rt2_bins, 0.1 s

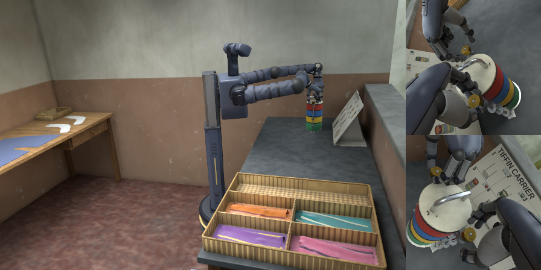R 598 55 1009, -1 -1 -100, 99 17 -1, 42, tips 15 18 124, 24 75 125, 6 75 125, -10 40 66, -21 39 60. L 652 185 1006, 0 0 -100, 24 97 0, 16, tips 14 -30 124, 23 -60 125, 5 -63 125, -10 -43 56, -22 -42 51. Base. Camera -106 -2141 1630, -4 94 -34, 100 1 -8

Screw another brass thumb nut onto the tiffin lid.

0 128 128 128 129 128 156 142 128 128 128 128 128 128 128 128 128 128 128 128 128 128 128 128 128 128 128 128 128 252 128 128 128 128 128 128 128 128 128 128 128 128 128 128 128 128 128 128
